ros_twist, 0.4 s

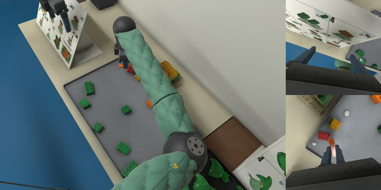R 795 192 859, 0 0 -100, -69 -72 0, 15. L 671 465 997, 0 0 -100, 0 -100 0, 110. Camera 383 -284 1594, 41 35 -84, 71 -70 5

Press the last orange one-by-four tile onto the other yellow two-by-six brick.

right_twist: {linear: {x: 0.117, y: -0.109, z: 0.026}, angular: {x: 0.00, y: 0.00, z: -0.69}}
right_gripper: {position: 0.000}
left_twist: {linear: {x: 0.000, y: 0.000, z: 0.000}, angular: {x: 0.00, y: 0.00, z: 0.00}}
left_gripper: {position: 0.110}
